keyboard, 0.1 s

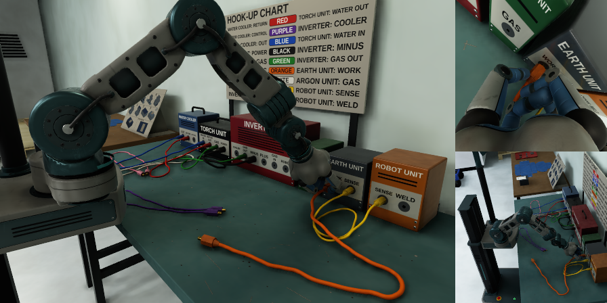R 261 332 759, 52 74 43, 63 0 -78, 17, tips 0 -16 158, -12 0 129, 0 20 158, 23 0 97. Base. Camera 391, -1 28 96, 100 2 0

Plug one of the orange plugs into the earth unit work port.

> x16 thumb 0 3 -1
